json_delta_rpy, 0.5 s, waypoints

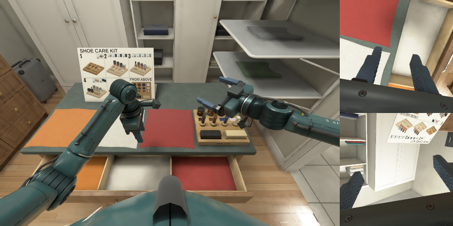R 541 -149 1110, 78 60 -17, -62 72 -31, 110. L 461 114 958, 1 -10 -99, -100 -1 -1, 46. Base. Head 0 45. Camera 111 0 1425, 71 0 -71, 0 -100 0

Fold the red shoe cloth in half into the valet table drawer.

{"right": {"position": {"x": 37.1, "y": -14.5, "z": -63.6}, "rotation": {"roll": 21.9, "pitch": 42.5, "yaw": -20.9}}, "left": {"position": {"x": 0.1, "y": 0.1, "z": 0.1}}}
